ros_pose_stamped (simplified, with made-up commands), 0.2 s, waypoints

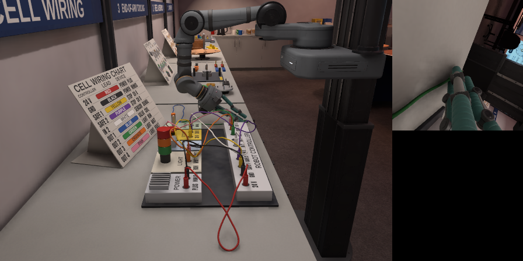R 295 -90 20, -82 -5 -57, -24 -88 41, 16. Base. Camera 458 1173 475, 3 -93 -37, -100 -2 -2
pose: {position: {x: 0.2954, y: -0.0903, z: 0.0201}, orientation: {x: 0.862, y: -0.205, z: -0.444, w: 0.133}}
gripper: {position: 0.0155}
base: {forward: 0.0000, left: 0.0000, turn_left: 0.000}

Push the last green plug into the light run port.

pose: {position: {x: 0.2976, y: -0.0922, z: 0.0572}, orientation: {x: 0.865, y: -0.205, z: -0.439, w: 0.132}}
gripper: {position: 0.0085}
base: {forward: 0.0000, left: -0.0003, turn_left: 0.000}
